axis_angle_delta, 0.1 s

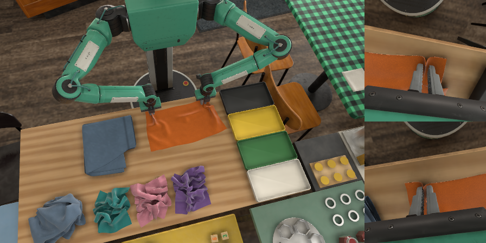R 395 -144 16, 1 0 -100, -1 100 0, 7. L 396 164 14, 0 0 -100, 0 100 0, 11. Base. Camera 1034 -170 1293, -39 13 -91, 25 97 3

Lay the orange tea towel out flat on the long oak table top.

right position: -0.1 -1.4 -0.5; rotation: -0.59 0.79 -0.15 0.6; gripper: 4.2
left position: -0.2 1.2 -0.3; rotation: -0.17 0.99 -0.01 0.1; gripper: 4.2
base: 0.0 0.0 0.0
